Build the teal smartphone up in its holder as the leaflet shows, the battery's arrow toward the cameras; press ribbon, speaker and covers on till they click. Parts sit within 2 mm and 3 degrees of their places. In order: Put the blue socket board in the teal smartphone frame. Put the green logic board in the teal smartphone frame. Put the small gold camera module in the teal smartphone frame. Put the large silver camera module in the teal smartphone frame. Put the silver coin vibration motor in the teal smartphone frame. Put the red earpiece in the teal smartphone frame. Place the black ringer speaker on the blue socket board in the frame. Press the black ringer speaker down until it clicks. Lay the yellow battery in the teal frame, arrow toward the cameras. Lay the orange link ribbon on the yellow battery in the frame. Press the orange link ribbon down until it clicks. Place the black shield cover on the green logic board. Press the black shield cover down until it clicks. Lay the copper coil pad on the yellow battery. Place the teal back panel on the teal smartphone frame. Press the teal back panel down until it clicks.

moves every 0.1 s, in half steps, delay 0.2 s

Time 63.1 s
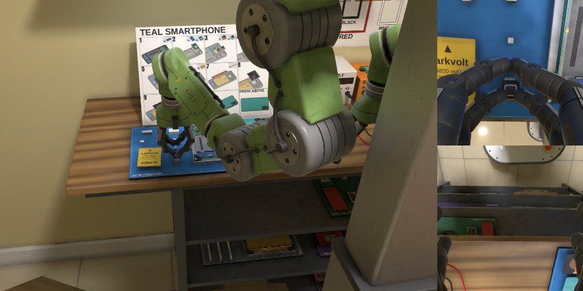C534 R587640448500600500402500482126t518426647i518574647m482574647r482426647e640605400 L474660484498598517599500514000t518505646i518494646m482489647r482512647e517612410

L501492498
hold
hold
hold
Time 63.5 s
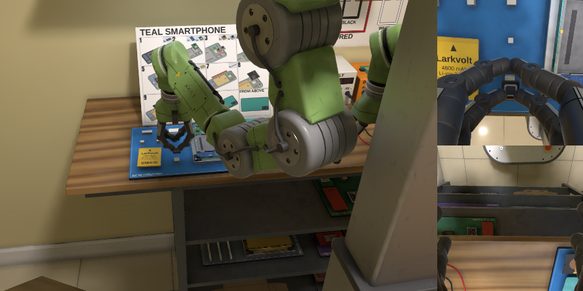C534 R587640448500600500402500482126t518426647i518574647m482574647r482426647e640605400 L474658483498598517599500514000t518505646i518494646m482489647r482512647e517612410

L517496503
L536494505
L564496509e519504488
L586498514e522504485
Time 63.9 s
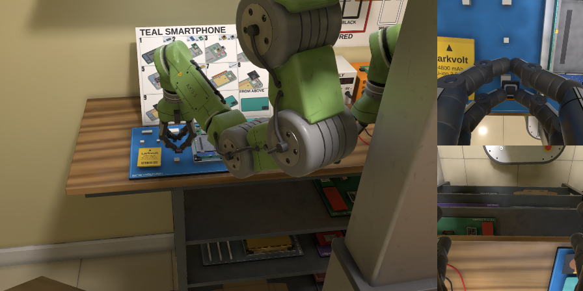C534 R587640448500600500402500482126t518426647i518574647m482574647r482426647e640605400 L479657484498599517599500514000t518505646i518494646m482489647r482512647e519611409

L595502515e521502484
L592508513e517500487
L570514510e511502493
L542514508e506504497
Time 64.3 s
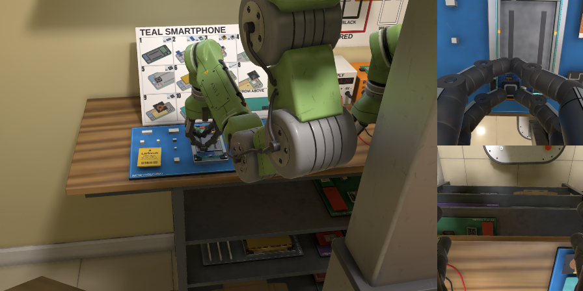C534 R587640448500600500402500482126t518426647i518574647m482574647r482426647e640605400 L497658487497599517599500514000t518505646i518494646m482489647r482512647e523612405

L520510502e503502499
Le500500500
hold
hold
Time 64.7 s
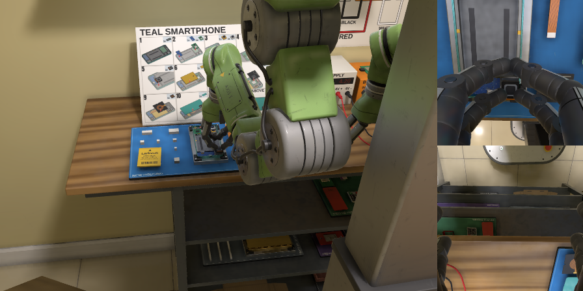C534 R587640448500600500402500482126t518426647i518574647m482574647r482426647e640605400 L503660488498599517599500514000t518505646i518494646m482489647r482512647e524613405

L500504500
L500510500
L501510498
L499506497
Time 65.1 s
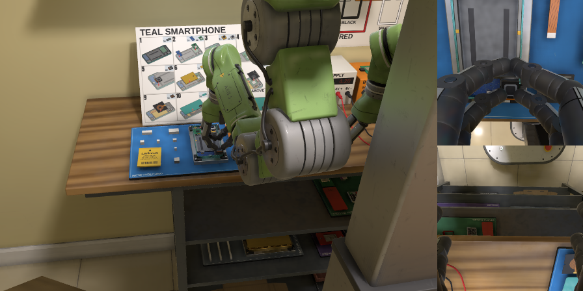C534 R587640448500600500402500482126t518426647i518574647m482574647r482426647e640605400 L503662489498599517599500514000t518505646i518494646m482489647r482512647e524613405

hold
hold
hold
hold
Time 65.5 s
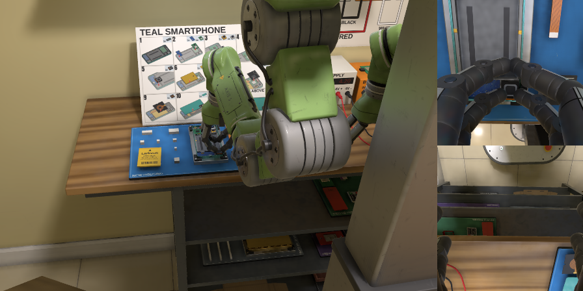C534 R587640448500600500402500482126t518426647i518574647m482574647r482426647e640605400 L503662488498599517599500514000t518505646i518494646m482489648r482512647e524613404

Lt500496498i500506497m500511495r500488495
Lt500504499i500498499m500502497r500497497
Lt500509501i500492501m500496499r500503499
Lt500509501i500491501m500495499
Lr500504500
hold
Lm500499500r500501500
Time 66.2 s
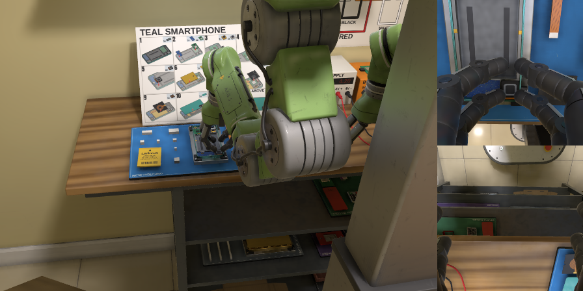C534 R587640448500600500402500482126t518426647i518574647m482574647r482426647e640605400 L503662488498599517599500514011t518514647i518487647m482486646r482514646e524613404

L501498498
L501496498
L500494500
L500494500
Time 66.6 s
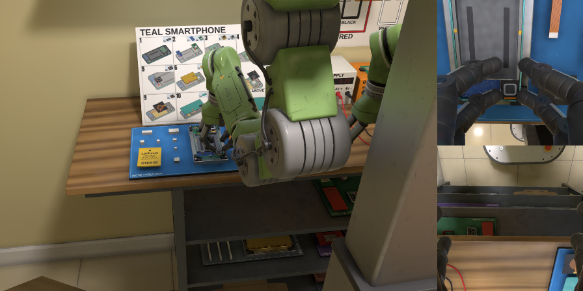C534 R587640448500600500402500482126t518426647i518574647m482574647r482426647e640605400 L503662488498599517599500514015t518515647i518485647m482484646r482516646e524613404

L501492498
hold
hold
hold
